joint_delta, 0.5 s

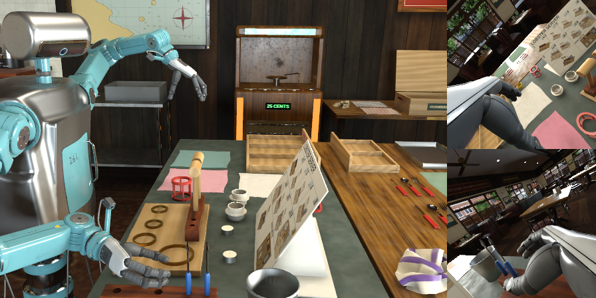R joints -6 60 -32 135 -40 -82 172, 429 -358 108, 94 14 -30, 16 -99 3, 52, tips 15 13 125, 21 80 125, 4 81 125. L joints 12 112 19 120 105 -66 29, 411 349 353, 0 0 -100, -99 15 0, 96, tips 15 12 123, 21 -106 124, 4 -106 125. Torso joints 327. Base. Camera 567 -1133 601, -1 96 -28, 100 2 1

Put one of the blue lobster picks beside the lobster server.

R464379606427469590459501t500500500i500500500m500500500 L501500500501499500501500 B500500500
